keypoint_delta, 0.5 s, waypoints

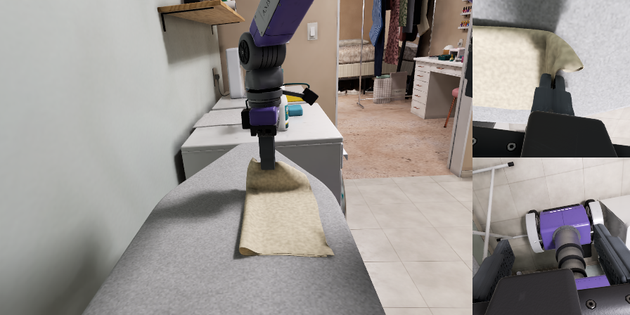R 439 113 513, 0 100 0, 100 0 -10, 94. L 44 242 598, -1 100 0, 19 0 98, 3. Camera 1185, -3 35 94, 100 10 0

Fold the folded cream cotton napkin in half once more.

R500500500 L495473450502499504500499495
